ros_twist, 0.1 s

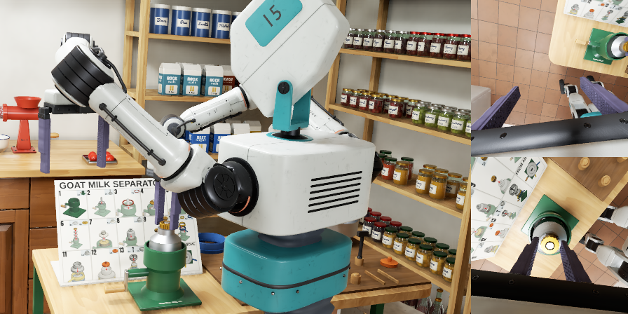R 468 4 1013, 0 0 -100, -99 -12 0, 46. L 425 310 1208, 0 0 -100, 0 -100 0, 128. Base. Camera -799 1010 1530, 70 -69 -20, -69 -72 8

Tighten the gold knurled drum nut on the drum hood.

right_twist: {linear: {x: -0.001, y: -0.005, z: -0.002}, angular: {x: -0.01, y: 0.02, z: 2.06}}
right_gripper: {position: 0.046}
left_twist: {linear: {x: 0.000, y: 0.000, z: 0.000}, angular: {x: 0.00, y: 0.00, z: 0.00}}
left_gripper: {position: 0.128}
cmd_vel: {linear: {x: 0.000, y: 0.000}, angular: {z: 0.00}}
